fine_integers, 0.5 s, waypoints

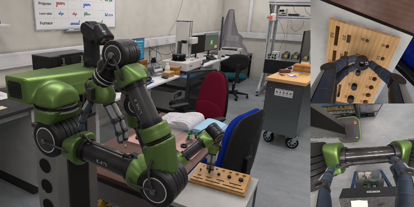R 251 -229 1261, 0 0 -100, 100 0 0, 126, tips 0 -75 146, 12 74 147, -12 74 147. L 356 557 805, -3 -3 -100, -20 98 -2, 25, tips 0 22 145, 12 -20 146, -12 -20 146. Base. Camera 745 -840 1586, -45 84 -29, 88 48 3
25123,-22874,126131,-22215,-22213,38,12610,0,-7484,14559,1151,7361,14675,-1152,7361,14675,35614,55702,80480,3111,-30907,403,2524,0,2218,14512,1152,-2035,14632,-1152,-1998,14620,0,0,0

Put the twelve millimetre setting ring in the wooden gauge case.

25166,-22862,126124,-22216,-22212,42,12610,0,-7483,14560,1151,7360,14675,-1151,7360,14675,35236,55642,79905,3268,-30834,386,1083,0,769,14064,1151,-784,14235,-1151,-744,14224,-18,20,-1
